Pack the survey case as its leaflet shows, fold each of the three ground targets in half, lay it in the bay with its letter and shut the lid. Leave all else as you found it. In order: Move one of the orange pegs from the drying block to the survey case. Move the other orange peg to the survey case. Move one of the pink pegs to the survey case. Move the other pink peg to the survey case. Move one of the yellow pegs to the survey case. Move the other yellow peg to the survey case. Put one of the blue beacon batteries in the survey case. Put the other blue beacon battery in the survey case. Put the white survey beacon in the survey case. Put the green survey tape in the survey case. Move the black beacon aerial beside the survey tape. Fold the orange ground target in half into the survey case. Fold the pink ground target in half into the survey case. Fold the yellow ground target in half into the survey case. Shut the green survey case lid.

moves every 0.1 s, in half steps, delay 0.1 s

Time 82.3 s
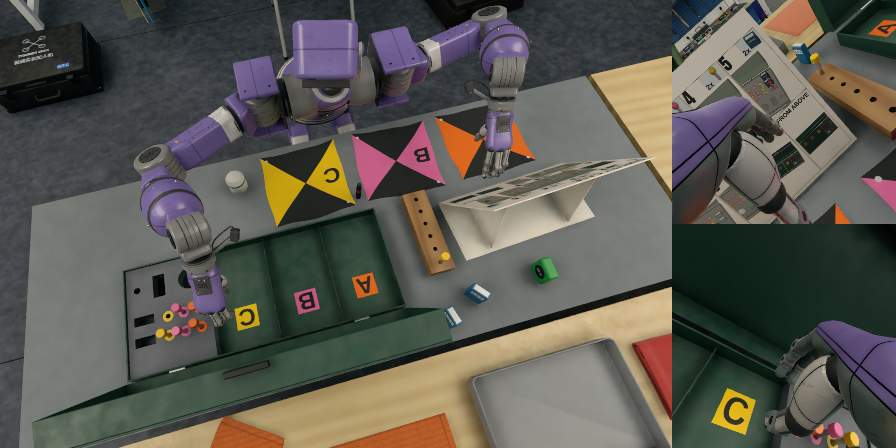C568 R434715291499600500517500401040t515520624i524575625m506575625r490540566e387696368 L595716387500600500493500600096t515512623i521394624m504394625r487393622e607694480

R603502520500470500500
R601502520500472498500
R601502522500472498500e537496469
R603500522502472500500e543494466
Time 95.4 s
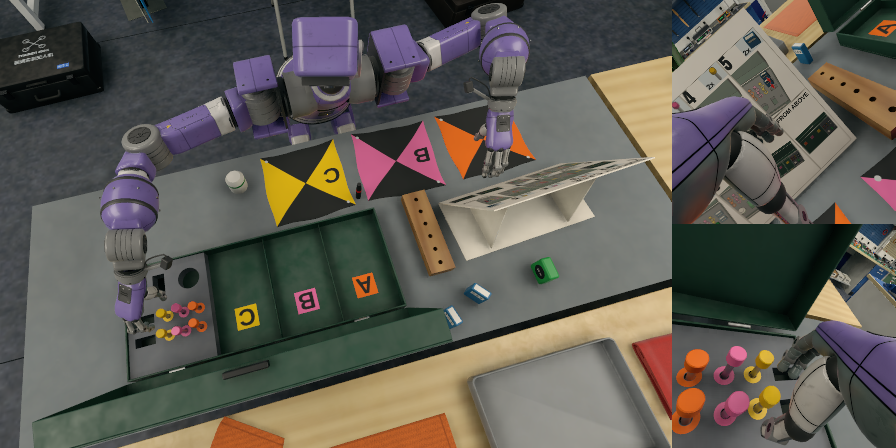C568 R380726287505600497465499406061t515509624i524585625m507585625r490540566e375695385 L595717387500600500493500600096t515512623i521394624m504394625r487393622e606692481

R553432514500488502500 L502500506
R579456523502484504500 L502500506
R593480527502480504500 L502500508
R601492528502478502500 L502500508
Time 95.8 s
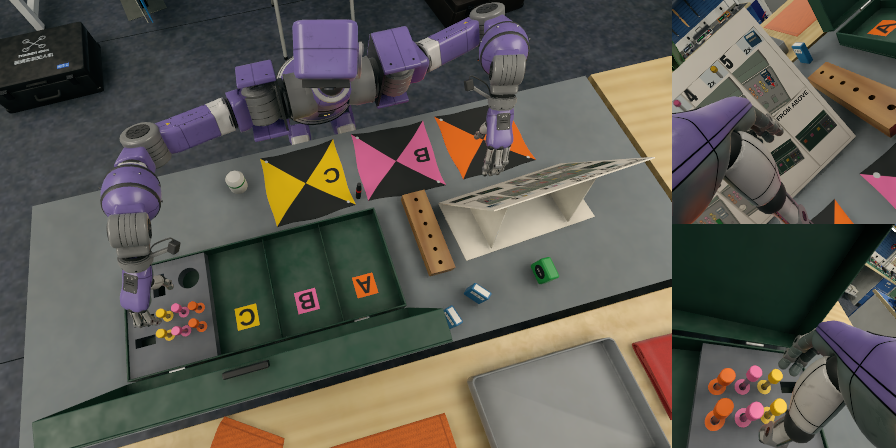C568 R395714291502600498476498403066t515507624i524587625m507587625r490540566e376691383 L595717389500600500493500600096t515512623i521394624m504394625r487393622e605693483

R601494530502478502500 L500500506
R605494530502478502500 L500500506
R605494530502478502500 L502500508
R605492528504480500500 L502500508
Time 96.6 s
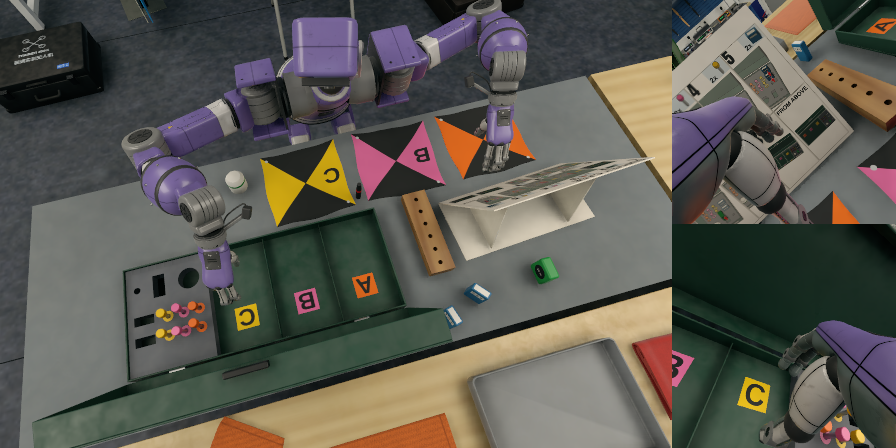C568 R436712303502600501505501400066t515507624i524587625m507587625r490540566e380687377 L596717392500600500493500600096t515512623i521394624m504394625r487393622e604692486

R603502522504478490500e527488469 L500500506
R605504522504478490500e531488467 L502502508
R605504524504478490500e535490465 L502500508
R601504524504478490500e535492467 L502500508
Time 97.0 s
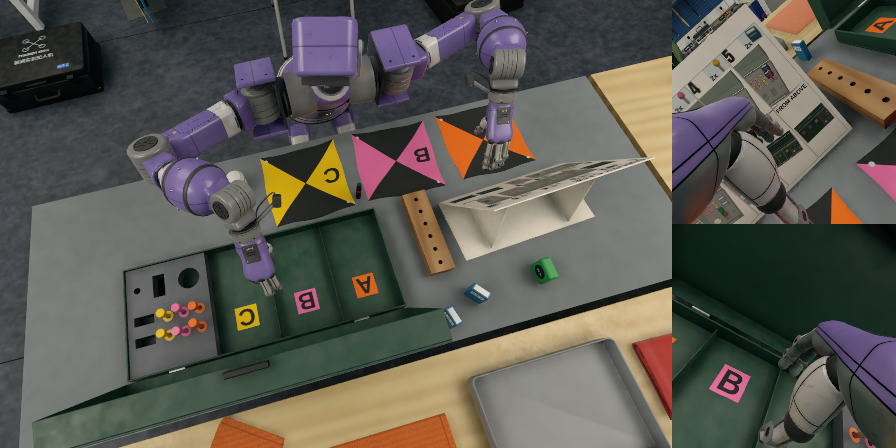C568 R461713309508600505523503403066t515507624i524587625m507587625r490540566e388684368 L596717394500600500493500600096t515512623i521394624m504394625r487393622e602692488

R597506525504478490500e537494467 L500500506
R597504523504478490500e543494464 L500500506
R601502522504478490500e549492462 L500500508
R603502522504478490500e553494462 L500500508
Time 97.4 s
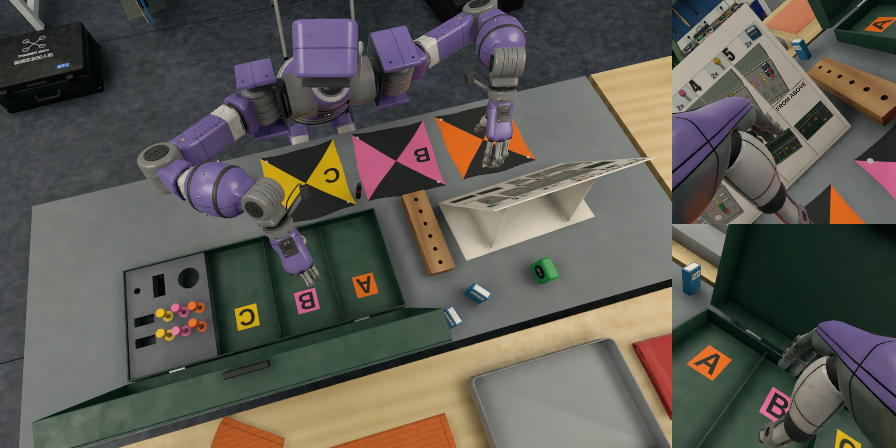C568 R482714314514599510539504408066t515507624i524587625m507587625r490540566e398683360 L596717395500600500493500600096t515512623i521394624m504394625r487393622e601693489

R603502524504478490500e555496464 L500500508
R601504522504478490500e557498466 L502500506
R601502522502478490500 L502498506
R601504522502478490500 L502500508
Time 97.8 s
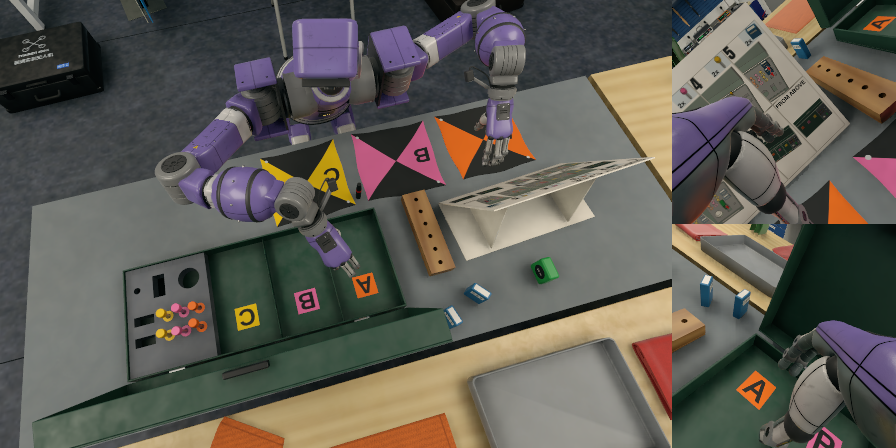C568 R501714319518597514552503414066t515507624i524587625m507587625r490540566e407682355 L597716396500600500493500600096t515512623i521394624m504394625r487393622e601693490

R597506523504478490500 L500502508
R589504521504480492500 L500500506
R573504517502484492500e551504482 L500500504
R552500512500488494500e536498491 L500500504
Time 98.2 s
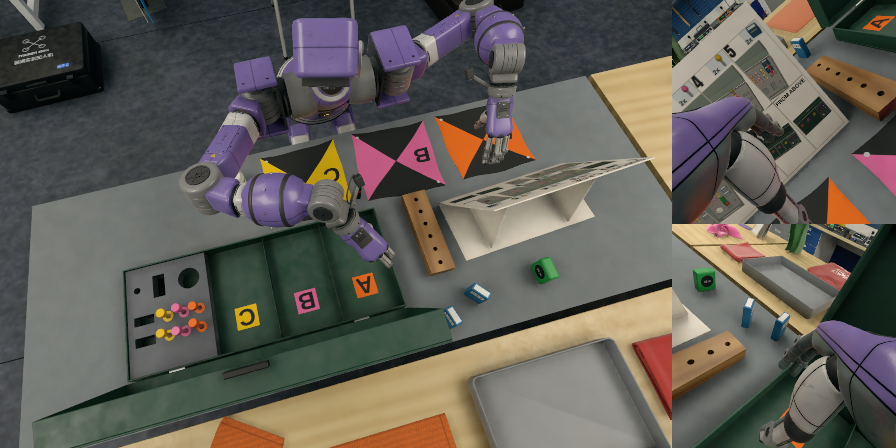C568 R522715324521596520565501424066t515507624i524587625m507587625r490540566e423683348 L597717398500600500493500600096t515512623i521394624m504394625r487393622e599693492

R536500507502492496500
R520500503 L500500502
R508500502500498498500
hold
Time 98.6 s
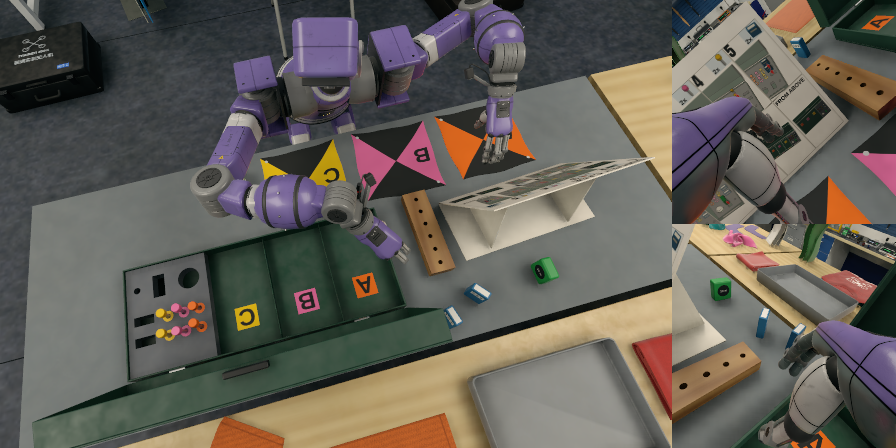C568 R528715325522595521568501427066t515507624i524587625m507587625r490540566e427683347 L597717398500600500493500600096t515512623i521394624m504394625r487393622e599693493

hold
B501501501
B509503507
B521508518
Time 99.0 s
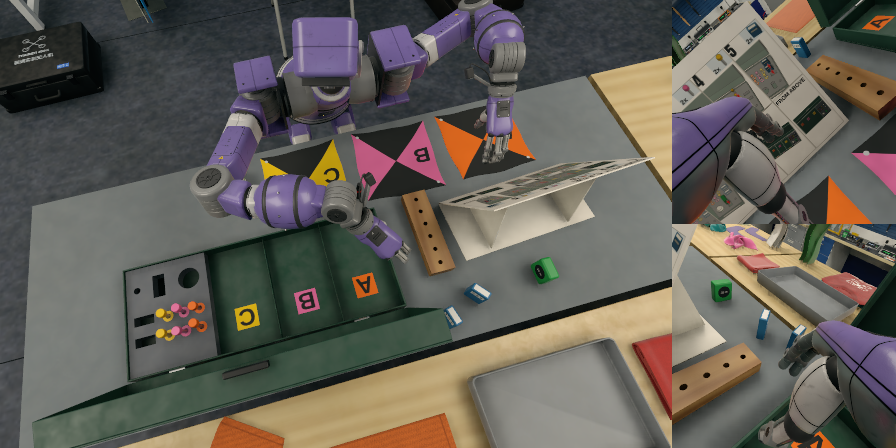C568 R529714325523595521568500427066t515507624i524587625m507587625r490540566e428684346 L597716398500600500492500600096t515512623i521394624m504394625r487393622e600693492

B532511527
B532511526
B522508518
hold
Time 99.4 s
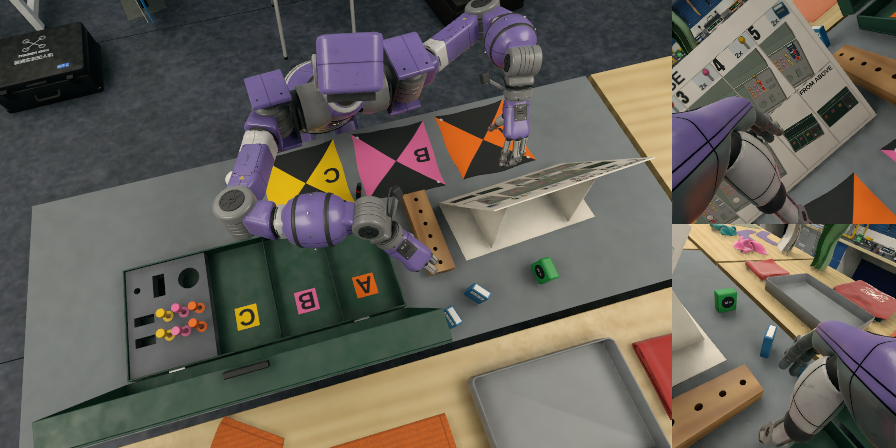C568 R546715317521595523573501432066t515507624i524587625m507587625r490540566e443684331 L609717395500600500485500599096t515512623i521394624m504394625r487393622e604693490

hold
hold
hold
hold
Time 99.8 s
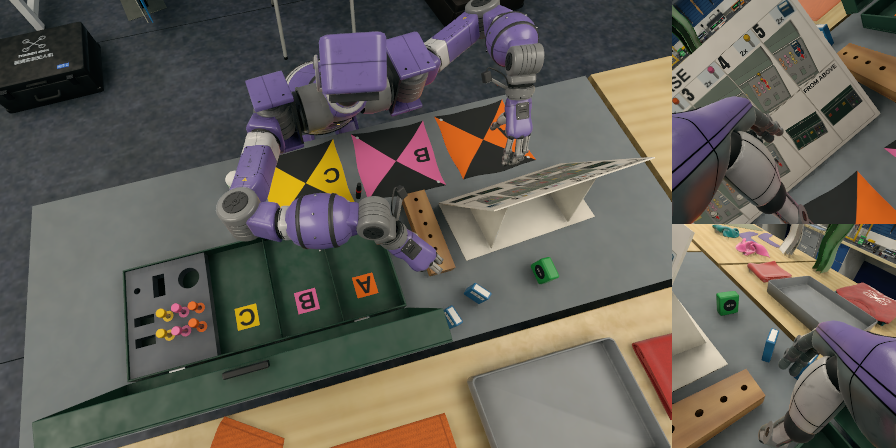C568 R545715318521595523573500432066t515507624i524587625m507587625r490540566e443684332 L609716396500600500485500599096t515512623i521394624m504394625r487393622e604693490

hold
hold
hold
hold
R506502496
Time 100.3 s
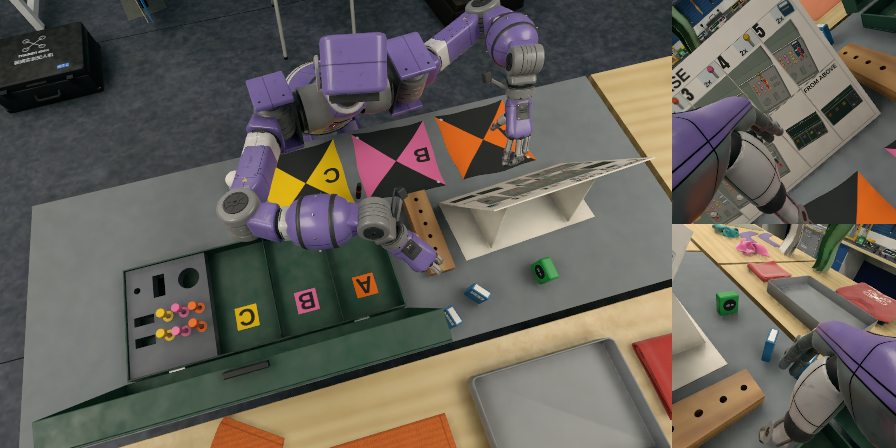C568 R545715318521595523573500432066t515507624i524587625m507587625r490540566e443684332 L609717396500600500485500599096t515512623i521394624m504394625r487393622e604693490

R514504493
R527508487500498500500
R537512483
R549514478500496500500
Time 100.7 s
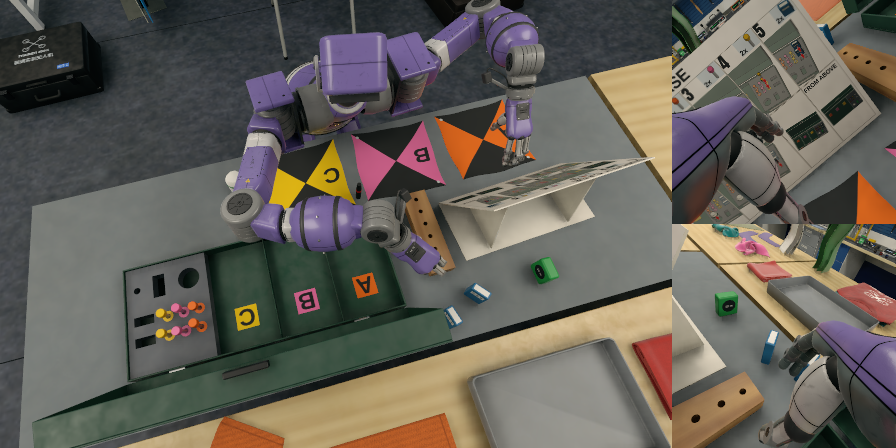C568 R548716316521595523574500433066t515507624i524587625m507587625r490540566e446684331 L609717396500600500485500599096t515512623i521394624m504394625r487393622e604693490

R555516474500496500500
R557518470500496500500
R555516468
R555516468498498498500
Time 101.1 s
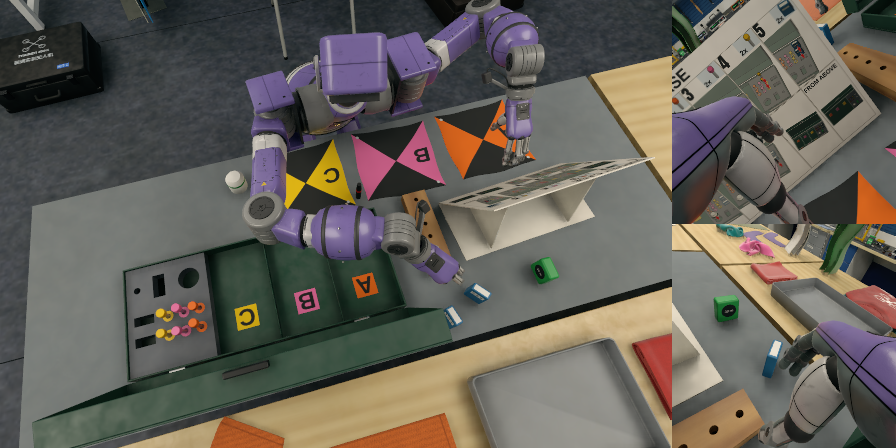C568 R559719311520595524576501435066t515507624i524587625m507587625r490540566e458687330 L609717396500600500485500599096t515512623i521394624m504394625r487393622e604693490

R555514470498496498500
R557516470
R557518472500496500500
R557518474
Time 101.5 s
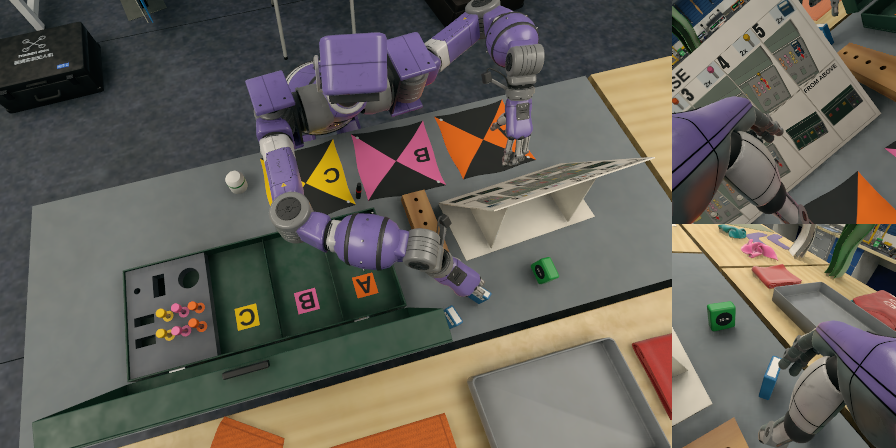C568 R572723304519595525578501437066t515507624i524587625m507587625r490540566e476690333 L609717396500600500485500599096t515512623i521394624m504394625r487393622e604693490

R557520474498496498500
R547532480
R537542483
R527544487500500500500
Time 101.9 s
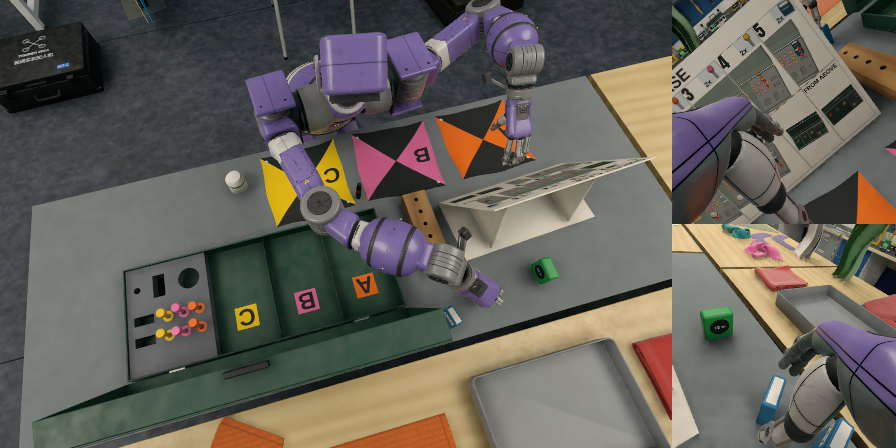C568 R583728299519595525579500439066t515507624i524587625m507587625r490540566e491694339 L609717396500600500485500599096t515512623i521394624m504394625r487393622e604693490

R518544491
R510534494
R504524496
hold
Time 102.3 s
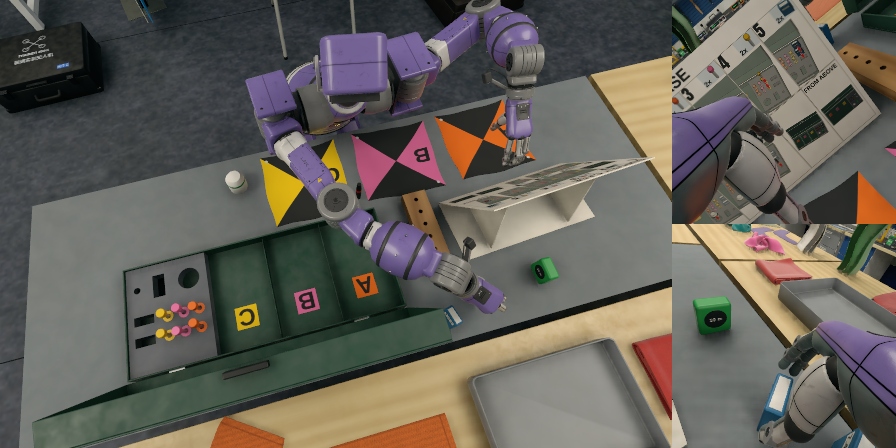C568 R586736298519595525579500439066t515507624i524587625m507587625r490540566e497698342 L609717396500600500485500599096t515512623i521394624m504394625r487393622e604693490

hold
R500500500
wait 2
Rt500506500i500495500m500495500
hold
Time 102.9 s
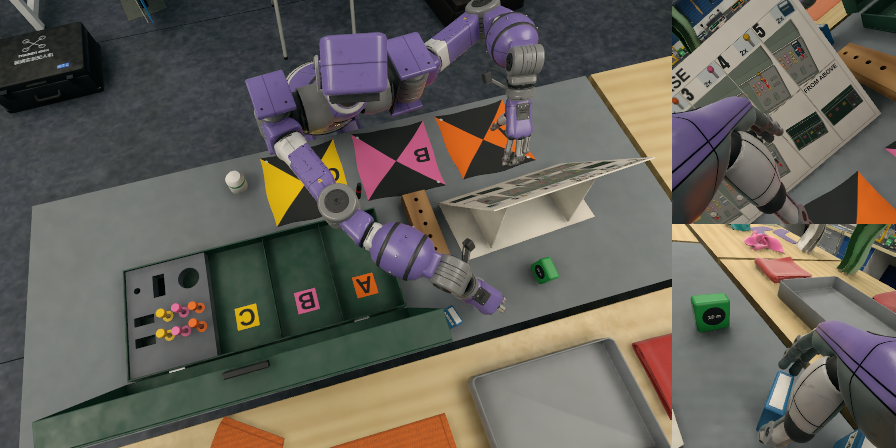C568 R586737297519595525579500439066t515507624i524587625m507587625r490540566e496698342 L609717396500600500485500599096t515512623i521394624m504394625r487393622e604693490

Ri500495500m500495500
Rt500504500i500495500m500495500
Rt500504500i500495500m500495500
Rt500504500i500495500m500495500
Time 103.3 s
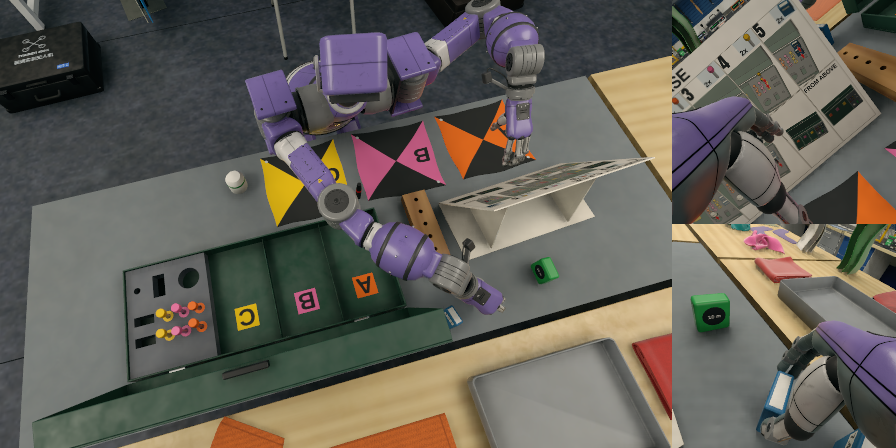C568 R586737298519595525579500439052t515513624i524580625m507580625r490540566e496698342 L609717396500600500485500599096t515512623i521394624m504394625r487393622e604693490

Rt500504500i500495500m500495500
Rt499500500i500499500m499500500
Rt500508499i499497499m500497499r500500499
Rt501516497i499494499m500494498r500500497
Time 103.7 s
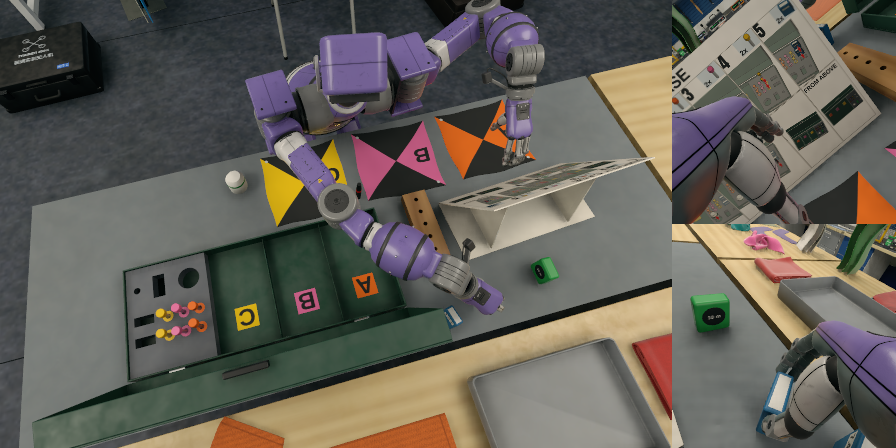C568 R586737297519595525579500439048t515515625i524577625m506577625r490540566e496698342 L609717396500600500485500599096t515512623i521394624m504394625r487393622e604693490

Rt502521496i499491499m500491498
Rt502519497i499490499r500500497
Rt501519497i499488499m499489498r500500497
Ri499488498
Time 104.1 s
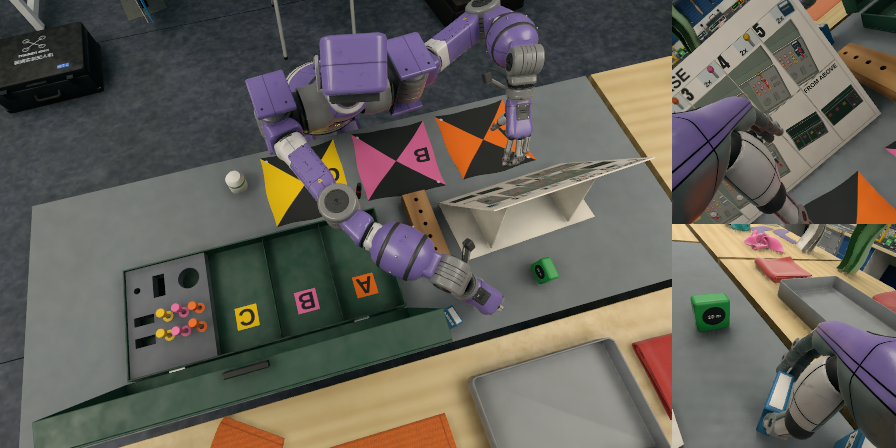C568 R586737298519595525579500439045t515517624i524577625m507577625r490541562e496698342 L609717396500600500485500599096t515512623i521394624m504394625r487393622e604693490

Rr500500497
hold
Rt502521496i499490499r500501497
R498494500
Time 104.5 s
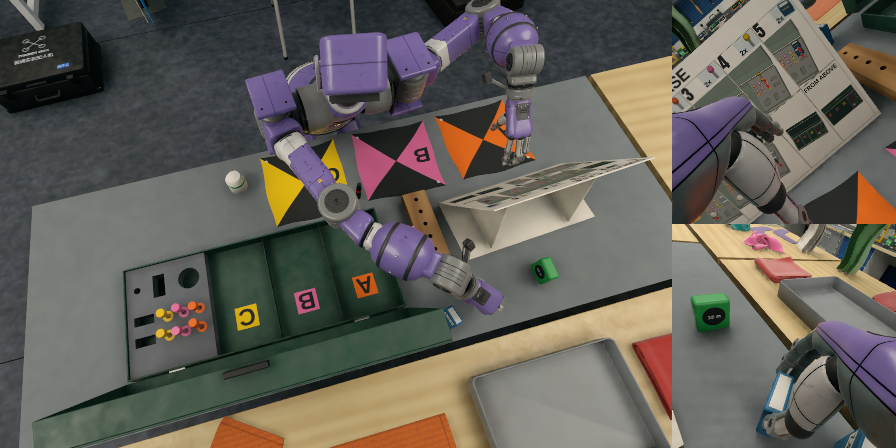C568 R586737297519595525579500439045t515516624i523576625m506576625r490541559e496698342 L609717396500600500485500599096t515512623i521394624m504394625r487393622e604693490

R496482502
R492462504i500490498r500501498e482474491
R486444507
R469438517
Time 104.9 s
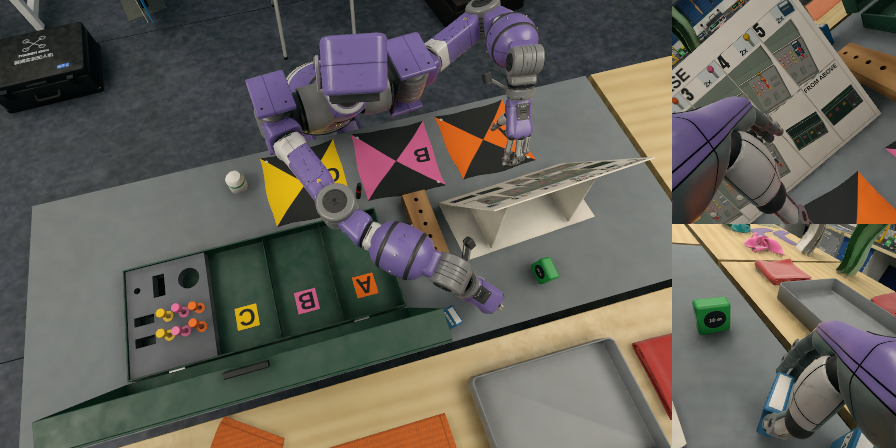C568 R585732298519595525579500439045t515516624i524576626m506576625r490542556e493693340 L609717396500600500485500599096t515512623i521394624m504394625r487393622e604693490

R447450530500500500500
R424464537
R414474545
R412476547
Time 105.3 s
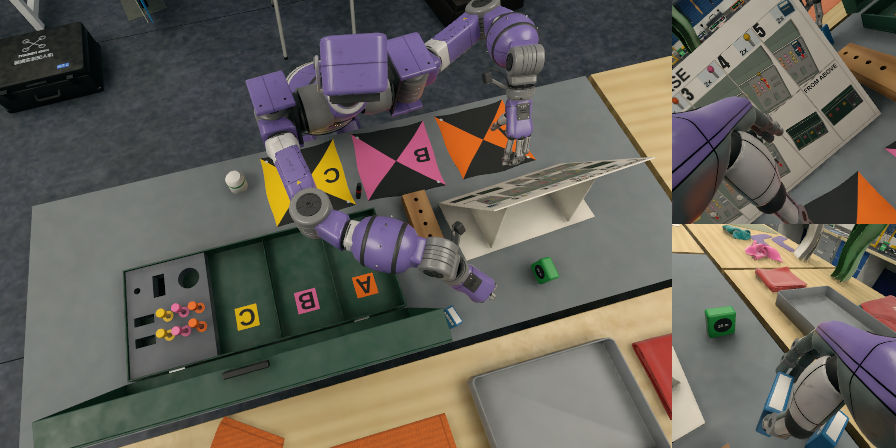C568 R573723304519595524579500439045t515516624i524576625m506576625r490542556e472689332 L609717396500600500485500599096t515512623i521394624m504394625r487393622e604693490

R408480540502502500500e392484488
R403482528502508500500e394484496
R397484512502514500500e394486504
R398488498502518502500
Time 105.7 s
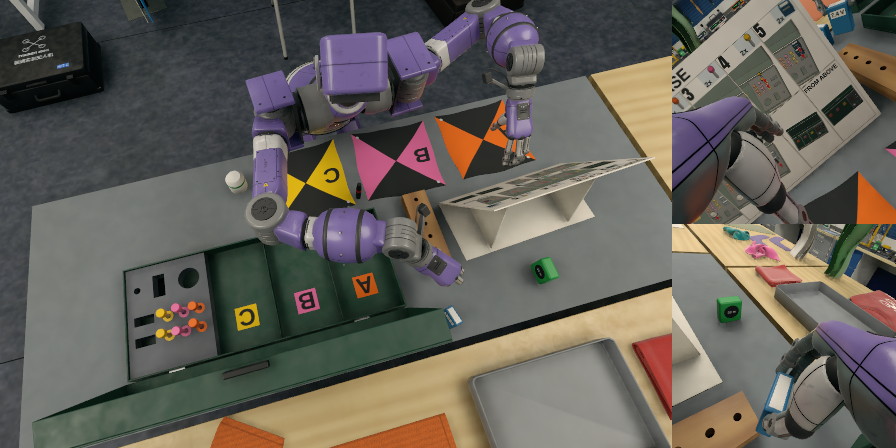C568 R556719311520595523577499436045t515516624i524576625m506576625r490542556e455687330 L609717396500600500485500599096t515512623i521394624m504394625r487393622e604693490

R394488492502522502500
R396488492502522500500
R396486490500524500500
R396488488500524502500e413494533 Le498500500
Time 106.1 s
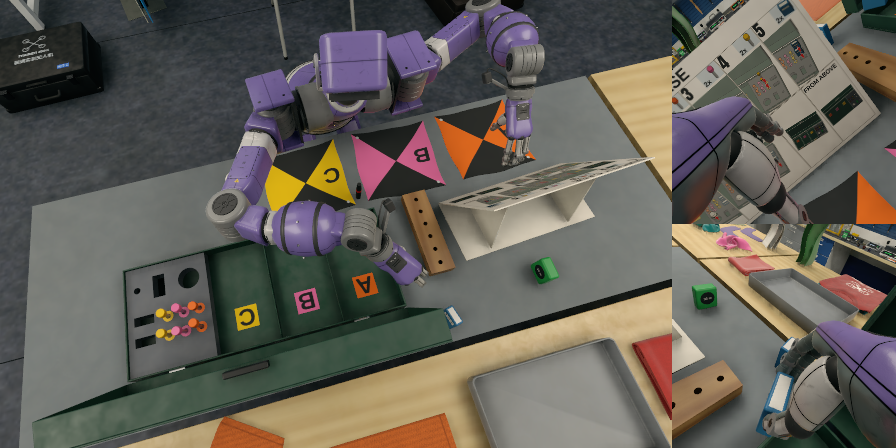C568 R532716310524595520565499424045t515516624i524576625m506576625r490542556e429686335 L609717396500600500485500599096t515512623i521394624m504394625r487393622e604692490

R398490486502526502500e418494537 Le502508498
R397490482502528500500e424500539
R399490480500528500500e428504541
R399496478500530502500e434510541
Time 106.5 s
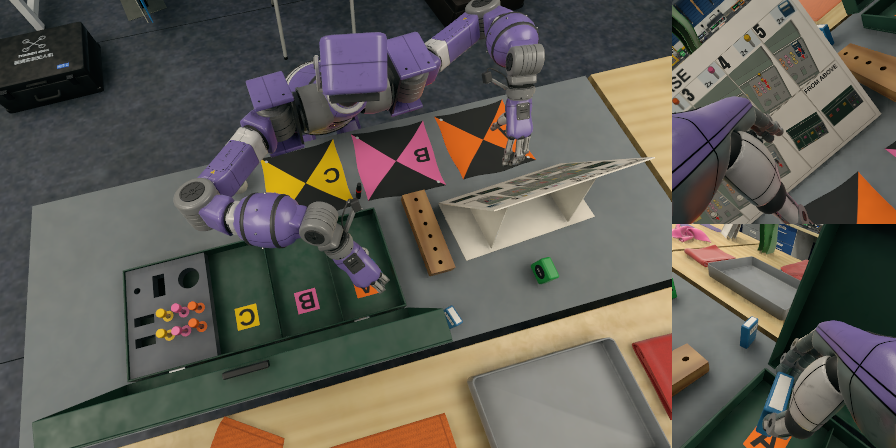C568 R513714307527595516551500414045t515516624i524576625m506576625r490542556e416686341 L609716396500600499485500599096t515512623i521394624m504394625r487393622e604693490

R399494478500530502500e438506546
R401494478502530500500
R399492478502530500500
R399490478500530500500
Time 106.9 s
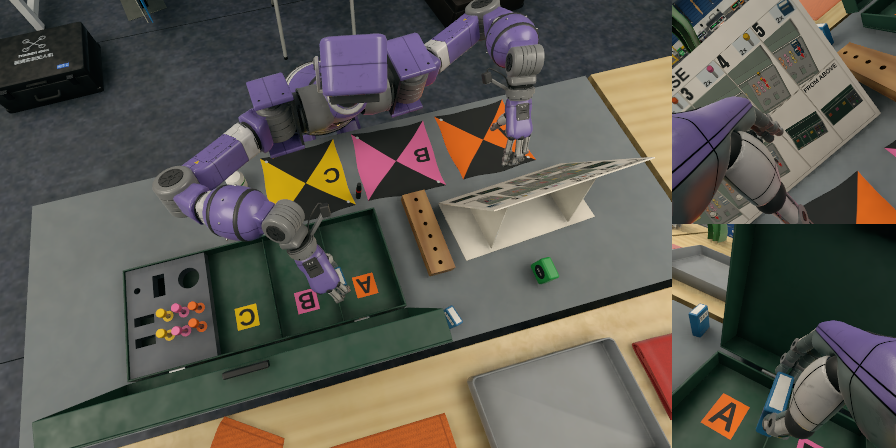C568 R492713302530595510531500405045t515516624i524576625m506576625r490542556e402688350 L609717396500600500485500599096t515512623i521394624m504394625r487393622e604694490

R399492480500530502500
R401492480500530502500
R401492478500534502500
R405494480500534502500e470504541
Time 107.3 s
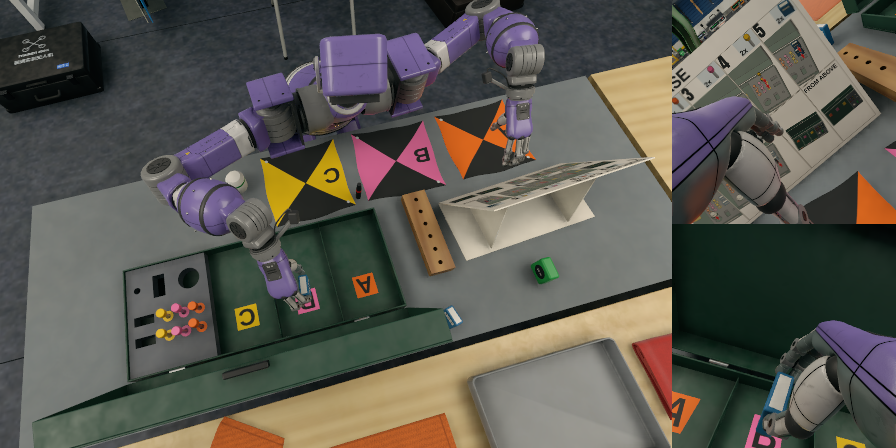C568 R471711297531595503510500400045t515516624i524576625m506576625r490542556e393691360 L609717396500600500485500599096t515512623i521394624m504394625r487393622e604694490

R401494484500536500500
R400494486500536500500
R400496486500536500500
R404494486500536502500
